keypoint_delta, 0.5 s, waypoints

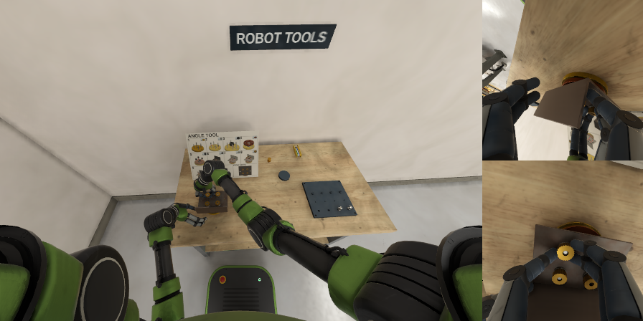R -188 817 400, 1 100 0, 94 0 34, 15, tips 0 -14 145, 12 20 146, -12 16 146. L -208 800 285, 61 77 17, -58 29 76, 69, tips 0 44 145, 12 -42 146, -12 -42 147. Base. Head 0 52. Camera 887, 0 78 62, 100 0 0

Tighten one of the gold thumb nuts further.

R501499502516500523485500480t500516493i500486496m500487496 L500500500503499497498501504t500499500i500500500m500500500 B500500500 E500500
